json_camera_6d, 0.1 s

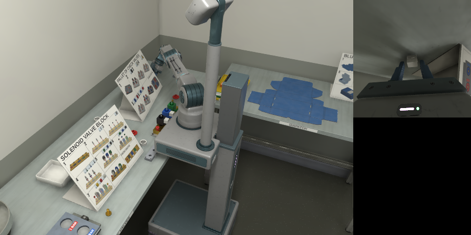R -185 -282 2249, -47 81 36, 40 55 -73, 41. Base. Camera 1148, 1 -80 -60
{"arm": {"position": [-0.185, -0.282, 2.249], "rotation": [0.789, 0.199, 0.581, 0.400, 0.552, -0.731], "gripper": 0.041}, "base": [0.000, 0.000, 0.000]}

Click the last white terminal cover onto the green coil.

{"arm": {"position": [-0.185, -0.283, 2.249], "rotation": [0.789, 0.199, 0.581, 0.400, 0.553, -0.731], "gripper": 0.013}, "base": [0.000, 0.000, 0.000]}
